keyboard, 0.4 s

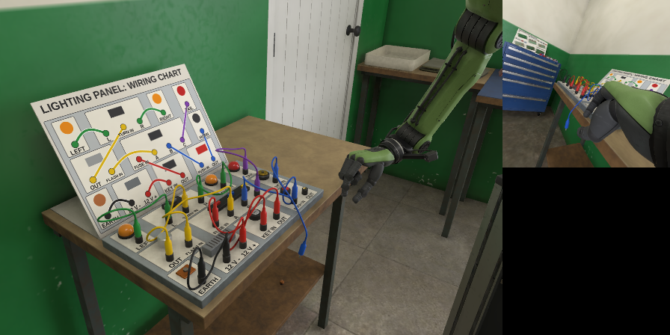R 238 479 776, -44 80 -41, -81 -55 -19, 12, tips 15 28 125, 15 65 126, 7 44 74, -10 40 66. Camera 1332, 0 47 88, 100 -1 0

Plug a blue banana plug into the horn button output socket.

> a9 f19 s29 i14 q2 j8 x1
